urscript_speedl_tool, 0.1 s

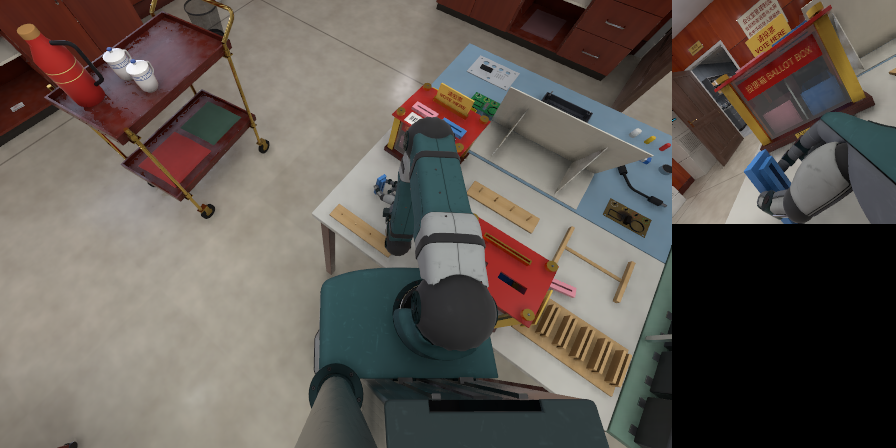R 163 862 535, -55 26 79, 82 0 57, 17, tips 16 22 125, 15 64 126, 6 44 64. Base. Head 0 66. Camera 1716, 0 91 41, 100 0 0

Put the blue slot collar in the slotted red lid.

speedl(in_tool([-0.009, -0.003, -0.022, -0.01, -0.17, -0.01]), a=5)
rq_move(248)
set_thumb([-0.014, 0.008, -0.003])
set_index([0.008, -0.018, -0.004])
set_middle([0.000, 0.000, 0.000])
set_base([0.000, 0.000, 0.00])
set_head([0.00, 0.00])
